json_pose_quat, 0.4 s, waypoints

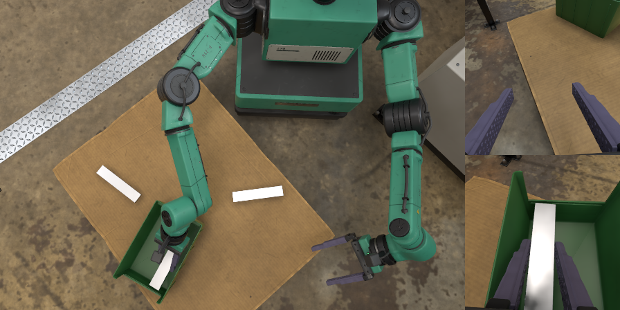R 719 -370 232, 62 -22 -75, -43 -90 -10, 32. L 691 55 305, 33 -71 -62, -91 -42 0, 80. Camera 569 -190 1172, -18 -1 -98, -5 100 0
{"right": {"position": [0.719, -0.370, 0.232], "rotation": [0.034, 0.908, -0.225, 0.352], "gripper": 0.032}, "left": {"position": [0.691, 0.055, 0.305], "rotation": [0.236, 0.759, -0.483, 0.369], "gripper": 0.080}}

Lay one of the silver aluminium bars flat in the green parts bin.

{"right": {"position": [0.721, -0.368, 0.177], "rotation": [0.015, 0.906, -0.232, 0.354], "gripper": 0.021}}
